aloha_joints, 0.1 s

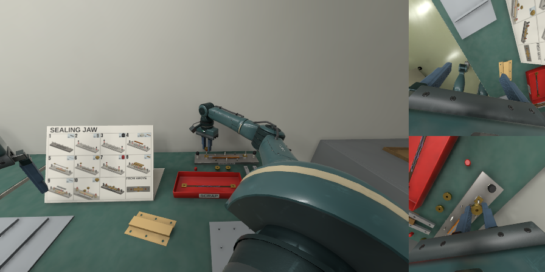R joints 66 69 -56 66 78 -98 -97, 462 -561 917, -2 1 -100, 100 1 -2, 24. L joints 112 17 -92 79 -70 98 -116, 479 43 1087, 0 0 -100, 0 -100 0, 110. Torso joints 357. Base. Head -51 28. Camera 87 -71 1313, 55 -69 -47, -78 -63 0
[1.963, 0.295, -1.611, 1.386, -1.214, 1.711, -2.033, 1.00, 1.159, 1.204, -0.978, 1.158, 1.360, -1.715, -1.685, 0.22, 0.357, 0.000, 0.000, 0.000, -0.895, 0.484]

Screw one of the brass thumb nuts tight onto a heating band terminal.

[1.963, 0.296, -1.611, 1.387, -1.214, 1.711, -2.033, 1.00, 1.165, 1.190, -0.984, 1.128, 1.342, -1.708, -1.730, 0.17, 0.357, 0.000, 0.000, 0.000, -0.894, 0.484]
